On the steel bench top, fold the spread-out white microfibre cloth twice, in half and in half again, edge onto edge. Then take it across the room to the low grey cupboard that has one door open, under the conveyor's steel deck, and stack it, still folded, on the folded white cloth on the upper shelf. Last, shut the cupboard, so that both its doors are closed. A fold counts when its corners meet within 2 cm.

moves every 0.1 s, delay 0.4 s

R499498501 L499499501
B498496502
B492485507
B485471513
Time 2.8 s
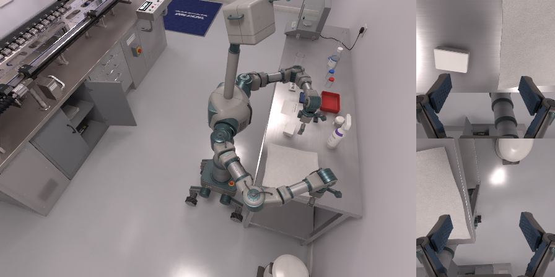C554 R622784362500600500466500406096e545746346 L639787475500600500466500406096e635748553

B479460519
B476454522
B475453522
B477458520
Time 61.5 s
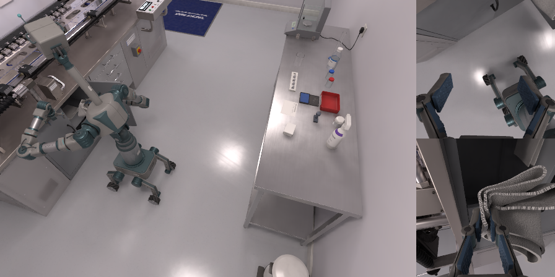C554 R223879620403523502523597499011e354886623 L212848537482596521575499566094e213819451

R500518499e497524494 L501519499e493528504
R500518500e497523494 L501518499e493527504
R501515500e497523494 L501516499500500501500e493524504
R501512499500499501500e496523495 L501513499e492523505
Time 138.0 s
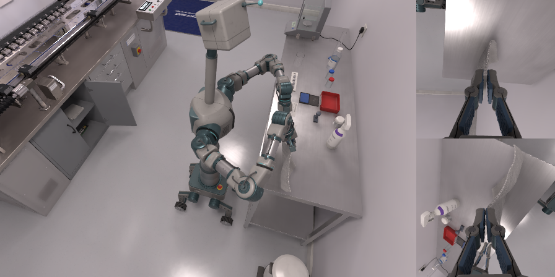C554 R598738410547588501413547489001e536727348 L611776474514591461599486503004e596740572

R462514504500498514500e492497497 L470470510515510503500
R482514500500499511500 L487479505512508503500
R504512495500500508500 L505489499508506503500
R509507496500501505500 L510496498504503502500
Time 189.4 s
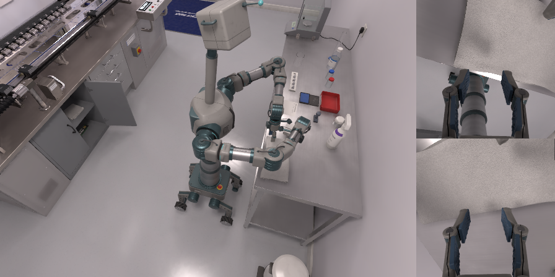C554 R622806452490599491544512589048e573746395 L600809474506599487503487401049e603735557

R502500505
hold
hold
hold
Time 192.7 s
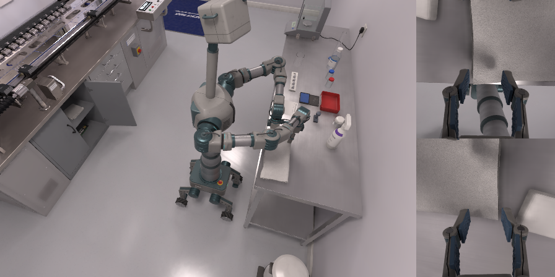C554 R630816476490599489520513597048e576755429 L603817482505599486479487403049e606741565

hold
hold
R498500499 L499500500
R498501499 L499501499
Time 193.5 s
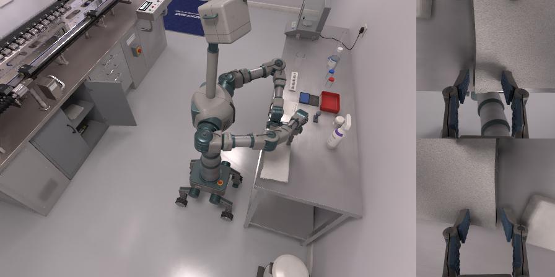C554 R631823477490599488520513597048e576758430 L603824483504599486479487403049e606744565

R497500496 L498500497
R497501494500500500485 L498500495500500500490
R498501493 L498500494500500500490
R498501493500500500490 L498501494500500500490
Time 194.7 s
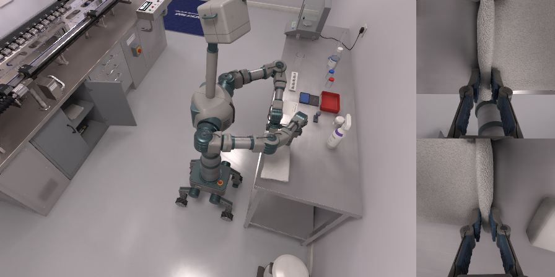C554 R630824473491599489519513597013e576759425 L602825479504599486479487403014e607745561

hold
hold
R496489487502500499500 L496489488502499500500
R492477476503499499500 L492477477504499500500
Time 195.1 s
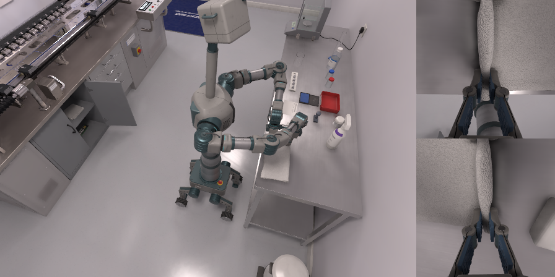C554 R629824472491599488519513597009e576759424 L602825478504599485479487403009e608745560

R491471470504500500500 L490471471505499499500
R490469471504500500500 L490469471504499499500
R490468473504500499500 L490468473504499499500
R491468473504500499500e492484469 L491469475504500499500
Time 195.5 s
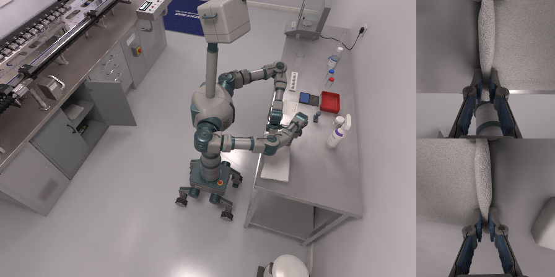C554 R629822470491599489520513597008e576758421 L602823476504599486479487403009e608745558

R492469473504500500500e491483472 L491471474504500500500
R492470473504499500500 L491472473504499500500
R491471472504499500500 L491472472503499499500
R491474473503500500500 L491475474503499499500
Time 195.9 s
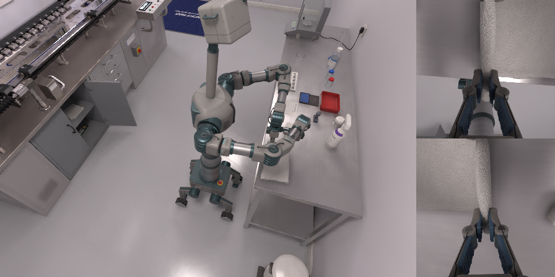C554 R625810458493600495519506598008e574751403 L598810464506600493481494402009e610737543

R494483483502500500500 L494484484
L497494495
R500497501
hold
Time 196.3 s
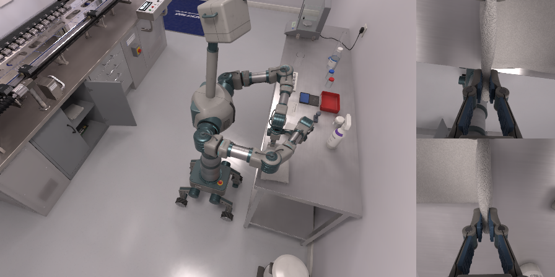C554 R622797446493600501518500598008e568745389 L595798452506600498481500402009e608729529

hold
hold
L499499502
R500498501
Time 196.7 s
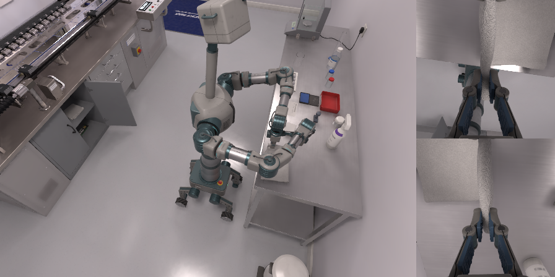C554 R620793441493600503518499598008e566744385 L594794447507600500482501402009e607727524

L499499502
hold
R499499501
hold
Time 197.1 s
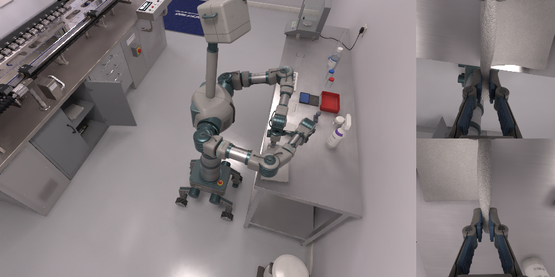C554 R620793442493600502518499598008e566744386 L594794448507600500482501402009e607727524

R497501493501500500500 L496501493501500500500
R493505481502500499500 L492505481502500500500
R490509472503500499500 L489509471503500499500
R489512469504500500500 L488512468503500499500
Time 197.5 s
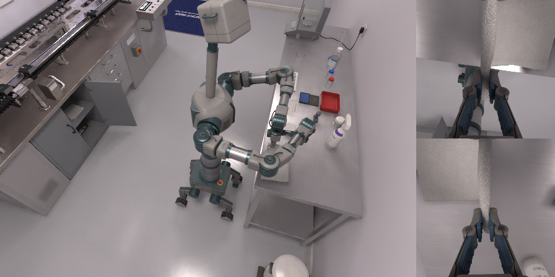C554 R621793442493600502518499598008e566744386 L594794448507600500482501402009e607727524

R490515470504500500500 L489515470503499499500
R491519473504500499500 L490518473503499499500
R492522477503500499500e485512481 L491521477503499499500
R492524479503500499500 L492523480502499499500
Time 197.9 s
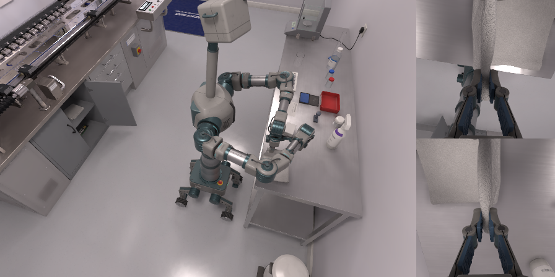C554 R618797434494600505518496598008e562746379 L591798440507600504482505402009e605728515

R493523482503500499500 L493524482502500500500
R495522485503500500500 L494522485502500500500
R495522488503499500500 L495521488502499499500
R496521490502500499500 L496521490502499499500
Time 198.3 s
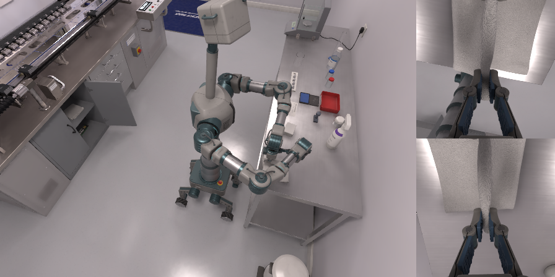C554 R614806422495599511518490598008e555751368 L588807428508599509483510402009e601734500

R497515494501500499500 L496516493
R498506498
hold
L499498502500500500500
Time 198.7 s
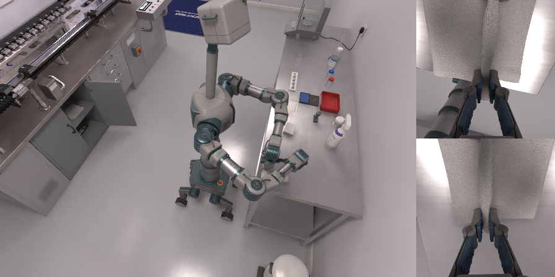C554 R612816415495599515518486597008e549758363 L586817421509599513484514402009e597741490

hold
R501495501 L500496501
R502489500 L502490501
R502491500 L502491501
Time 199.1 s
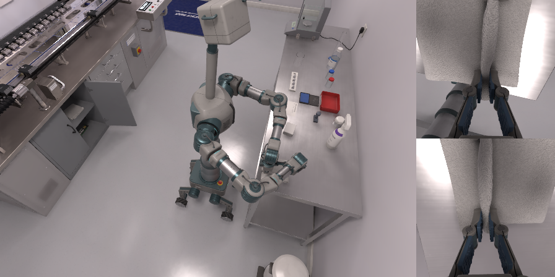C554 R612819414496599516518485597008e548760362 L585820419509599514484515402009e595744487

R501501501 L501502501
R500506500500500500511 L500507499500500500511
R500504497 L500504497499500500500
R499499493498500500519 L499499494498500500520
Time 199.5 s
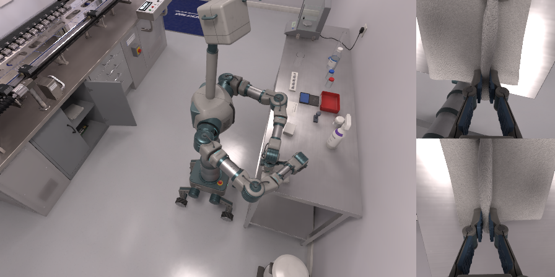C554 R612817413496599516518485597008e548759362 L586818419509599514484515402009e595743487

R497496490496500500500 L497496491496500500500
R496492488494499501507e499491499 L497492488494501501506
R497486487493499501500e501487500 L497486487492501501500
R497479484493500501509 L498482491492501501507
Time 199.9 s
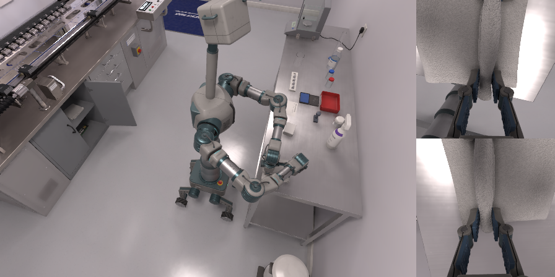C554 R613819412495599515518486597022e548760362 L586820418509599513484514402023e595744486

R495475479494500501500 L500481500494503502500
R495473473496499501511 L503482508497504503507
R494474465 L504488514499506504500
R494476460499500500512 L504492517500507504506
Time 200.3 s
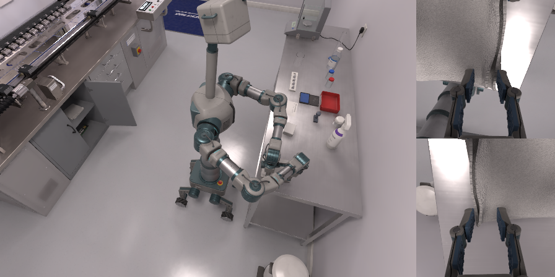C554 R612815406494600507517494598037e547756361 L585816412508600504483505402037e595743486

R493476459 L505493518501507503500
R494482469e488490492 L504495514501505502500
R497490487e497495498 L501497507
Re502500501 L500498503
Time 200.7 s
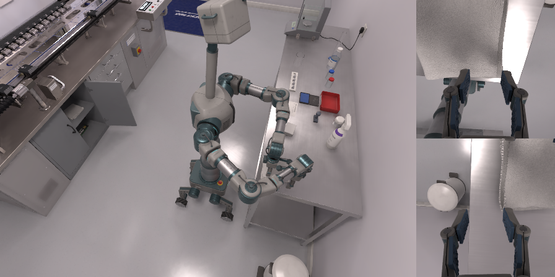C554 R610804392494600502517499599055e542751357 L587810416503600499476500403050e598741492

Le498498496
hold
L499498501500500500500
R498500501
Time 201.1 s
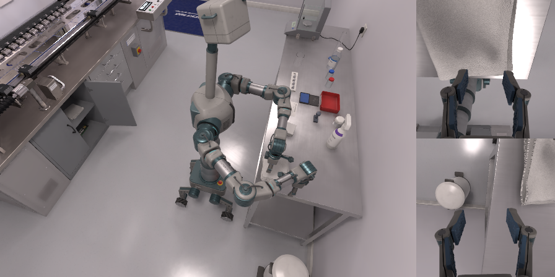C554 R608799381494600502517499599063e536747353 L588809420500600500470500405053e601740497

hold
R499499501500501500503
R495500500500508500500
R490502498499515500504
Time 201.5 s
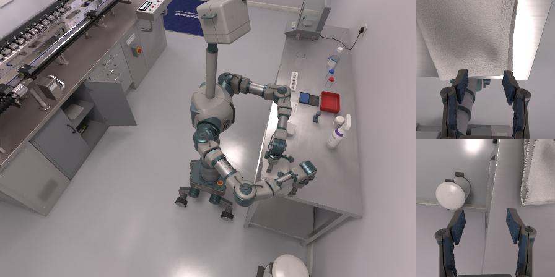C554 R608799381494600501517500599063e536747353 L588809420500600500470500405053e601739497

R488503496499517500500
R489504496499518499503
R489504496499518499500
R489503497499518500503 L499499502
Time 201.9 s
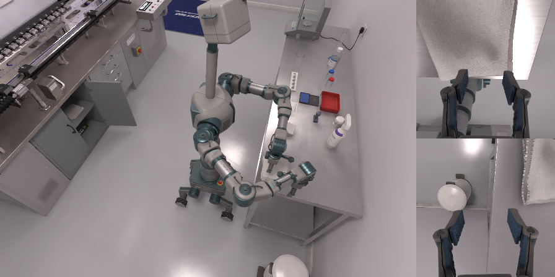C554 R607800380494600502525500597068e535747352 L589809420500600500470500405053e601739497

R489503497499518500500
R489504497499517500503
R488504497499517500500
R489503498499518500503
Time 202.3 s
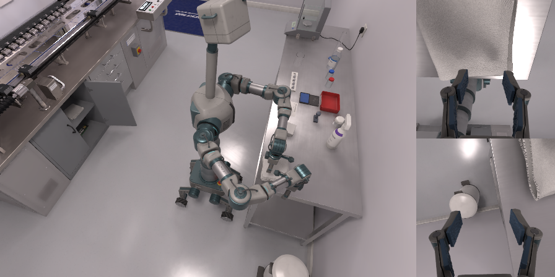C554 R602802378495600502550500586074e530748349 L589809420500600500470500405053e601739497

R489503499499518500500
R489504500499518499503
R488504501499518499500
R486505504499517500500e492500497
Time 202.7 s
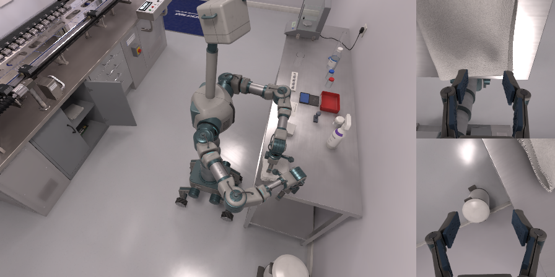C554 R597804376496600502572501569080e525750347 L588809420500600500470500405053e601739497

R486505507499517500500
R486505509499518500505
R486506509499518500500
R486505510499517500500
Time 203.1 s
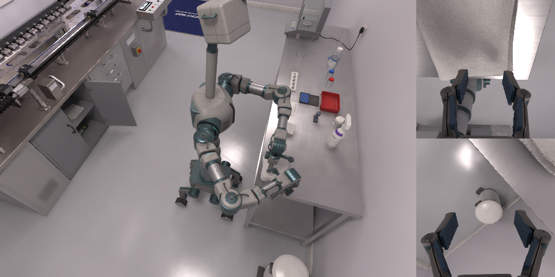C554 R592807376498600502588501547084e520751345 L588809420500600500470500405053e601739497

R486505511499518500500
R486505511499518499504
R486506510499517499500
R485506510500517500503
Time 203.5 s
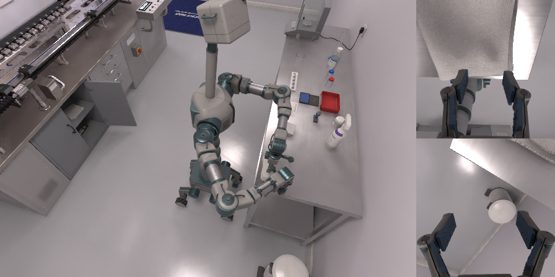C554 R586810379498600501598501521089e516751343 L588809420500600500470500405053e601739497

R486506510500518500500
R487507510499517500500
R488514509499513500500e497503499
R490521508500508500500
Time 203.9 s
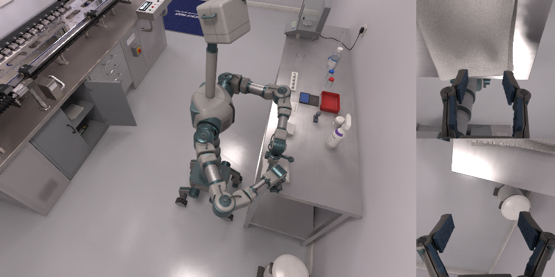C554 R580813383500600500600500494094e513753342 L588809420500600500470500405053e601739497

R492527507500503500500
R494528506
R496518504500500500500
hold
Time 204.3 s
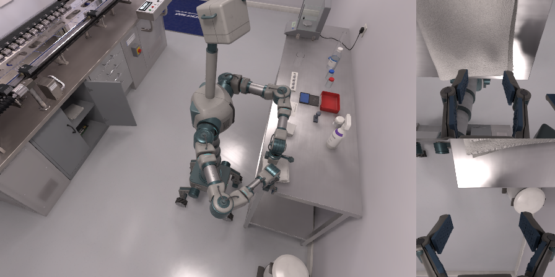C554 R575819387500600500596500471095e511754342 L588809420500600500470500405053e601739497

hold
hold
hold
L515505509500500500496
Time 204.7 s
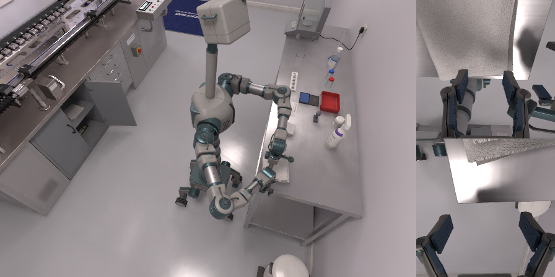C554 R573829389499600500595501470095e511759342 L588809420500600500470500405053e601740497

L528512515500500501495
L528515515
L520515512
L512514508
L506513505
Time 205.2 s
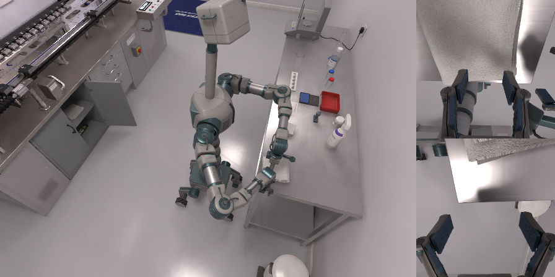C554 R573829389500600500595500470095e511759342 L593811422500600500470500405050e602740499

L502507502
hold
hold
hold
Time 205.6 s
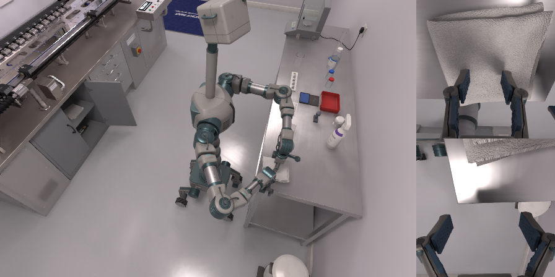C554 R573829389500600500595500470095e511759342 L601818426499600500470500405048e605745504

L499499502
hold
L500500501
L499500501
L499500501
L499500502
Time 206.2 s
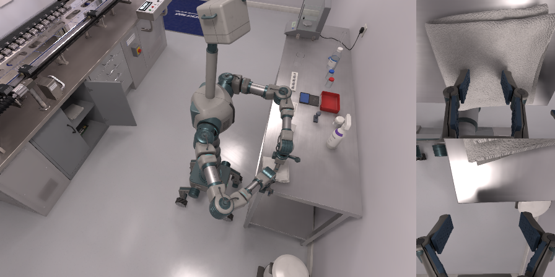C554 R573829389500600500595500470095e511759342 L602820426499600500470500405048e605746504

L499500502
L499500501
L500500500
L500500498
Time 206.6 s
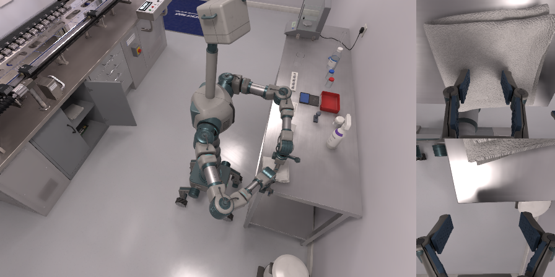C554 R573829389500600500595500470095e511759342 L602820426499600500470500405048e605747503

L501500497
L501500496
L501500496
L501500496
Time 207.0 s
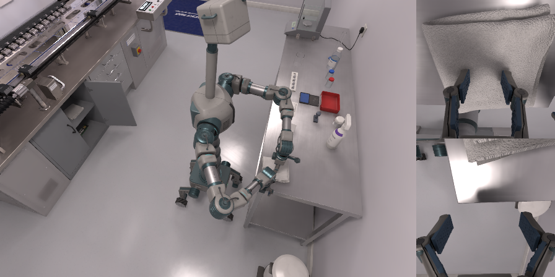C554 R573829389500600500595500470095e511759342 L602821426499600500470500405048e605747503

hold
L499499500
hold
hold
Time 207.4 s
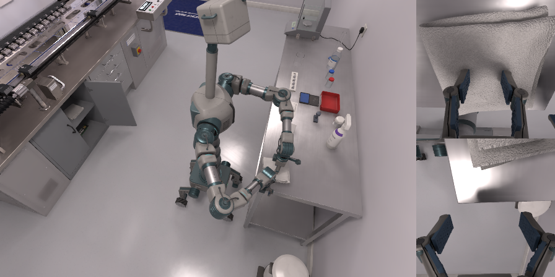C554 R573829389500600500595500470095e511759342 L602822424499600501470500405048e604748501

R499478499500500500493 L500490501
R500459497500499500489 L499483501
R503461496500494500500 L497483502
R507474495500489500495 L496488502
R512483494501486501500 L496491501
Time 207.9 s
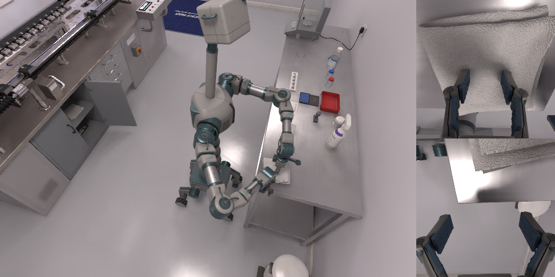C554 R573829389500600500595500470095e511759342 L602822423499600500470500405048e603748500

R513488493501484501496e508494502 L495493500
R513490493501483500500e508493502 L495493500
R513490493501482500497e508495502 L495493501
R513490494500482500500e510499503 L495494501
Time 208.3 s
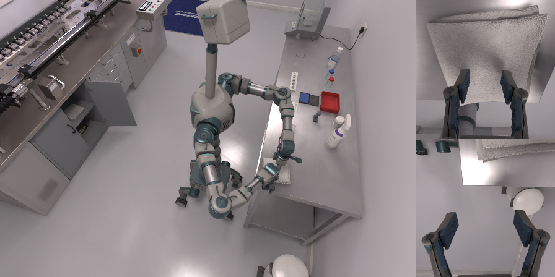C554 R574815387500600500598500478081e509754341 L602816423499600500470500405048e603745501

R513489494500483500496 L495493501
R513491494501483501500 L494494501
R513491496501483500497 L495494500
R513492498500483500500 L495494500
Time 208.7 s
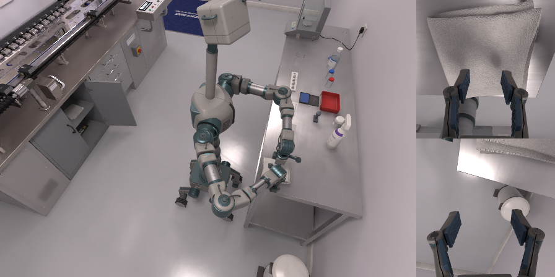C554 R581811383498600502600502505074e513751342 L600814423499600500470500405048e603744501

R513493500500483500497 L494494500
R513494504501483500500 L492494499500499499500
R513495506501483500497 L490494498
R513497509500483500500 L489495497499498499500
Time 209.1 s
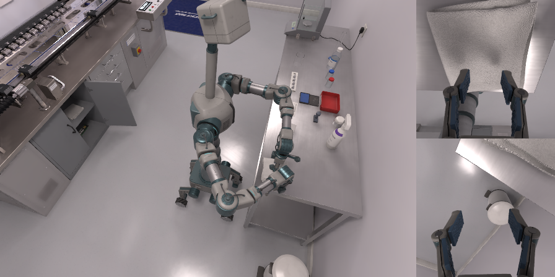C554 R586808380497600502596502528068e517751344 L598812422499600500470500405048e603742500

R513497511500483500497 L489496497499498498500
R513498513501483500500e519498509 L489496497500498498500
R513498514501483500497 L489496496500498499500
R513498514501483500500 L489496496499498499500
